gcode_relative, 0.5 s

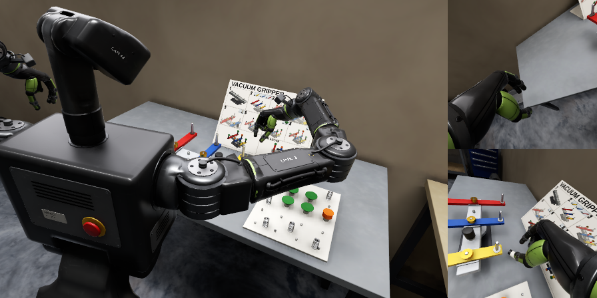R 541 -275 167, -22 29 -93, 73 69 4, 11, tips 15 28 125, 15 65 126, 6 44 74, -10 40 66, -22 40 58. L 329 421 265, 0 0 -100, -100 0 0, 42, tips 15 -19 124, 23 -76 125, 6 -76 125, -10 -40 66, -21 -39 59. Base. Camera -358 -343 660, 83 18 -53, 25 -97 6

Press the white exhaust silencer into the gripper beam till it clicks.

T1 G91 G1 X28.8 Y-3.4 Z-64.3 A10.6 B10.9 C-7.1 S23.8
T1 M100 (thumb) -0.1 -6.9 0.0
T1 M100 (index) 0.3 4.9 0.0
T2 G91 G1 X0.3 Y0.0 Z-0.1 A0.0 B0.0 C0.0 S42.6
